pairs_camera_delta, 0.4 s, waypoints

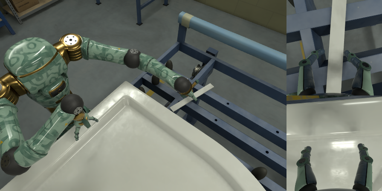R -213 128 751, 3 58 81, 65 -63 42, 83, tips 0 -50 96, 0 49 97. L 238 2 968, 44 26 86, 56 67 -49, 36, tips 0 24 96, 0 -23 97. Camera 1647, -3 -58 -82

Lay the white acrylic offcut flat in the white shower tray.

R: position x=+0 y=+0 z=+0 rotation rx=+0.0 ry=+0.1 rz=+0.0 | L: position x=+0 y=+2 z=+3 rotation rx=+0.0 ry=-0.3 rz=-0.5 grip=+2 thumb thumb_x=+0 thumb_y=+1 thumb_z=+0 index index_x=+0 index_y=-1 index_z=+0
